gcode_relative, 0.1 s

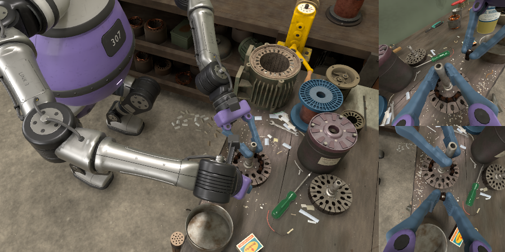R 671 -310 86, 14 53 -84, 98 -18 5, 8. L 680 -220 93, 73 -55 -42, -60 -80 0, 14. Camera 705 -683 794, -23 54 -81, 93 38 -1

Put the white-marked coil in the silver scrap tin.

T1 G91 G1 X-3.4 Y-14.2 Z4.1 A0.2 B0.1 C-3.5 S6.6
T2 G91 G1 X0.0 Y0.0 Z0.0 A0.0 B0.0 C0.0 S8.1
